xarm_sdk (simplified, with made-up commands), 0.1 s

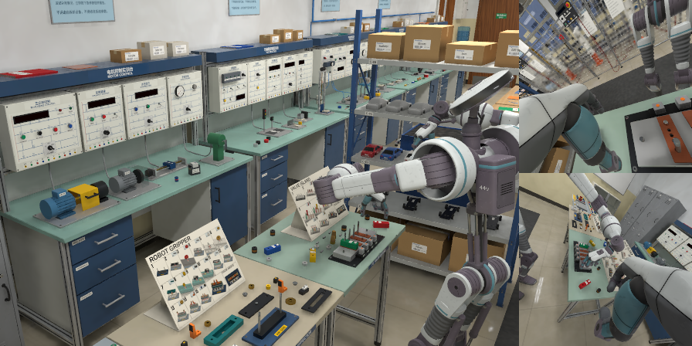R 597 -401 384, 0 0 -100, 17 99 0, 22, tips 24 29 133, 25 88 135, 9 54 92. L 571 -55 107, 3 -4 -100, 72 70 -1, 66, tips 21 1 153, 22 -117 154, 9 -54 93. Base. Camera -1105 1653 1169, 81 -49 -34, -52 -86 0
right.set_servo_cartesian([597.4, -400.7, 383.5, 179.8, 0.1, 170.2])
right.set_gripper_position(154)
right.move_thumb(24.5, 29.1, 132.9)
right.move_index(25.1, 87.6, 134.6)
right.move_middle(8.7, 54.5, 92.5)
left.set_servo_cartesian([571.3, -55.5, 106.5, -179.6, 2.7, 134.1])
left.set_gripper_position(475)
left.move_thumb(21.3, 1.4, 153.2)
left.move_index(21.6, -116.9, 154.5)
left.move_middle(8.6, -54.0, 93.0)
base.move(0.0, 0.0, 0.0)

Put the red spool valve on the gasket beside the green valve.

right.set_servo_cartesian([597.6, -400.8, 383.7, 179.8, 0.1, 170.2])
right.set_gripper_position(157)
right.move_thumb(24.5, 29.0, 132.8)
right.move_index(25.0, 87.6, 134.5)
right.move_middle(8.7, 53.8, 92.2)
left.set_servo_cartesian([594.1, -109.8, 93.5, -179.8, 1.1, 140.1])
left.set_gripper_position(474)
left.move_thumb(21.4, 1.3, 153.2)
left.move_index(21.8, -116.9, 154.5)
left.move_middle(8.6, -54.0, 93.1)
base.move(0.1, -0.1, 0.0)
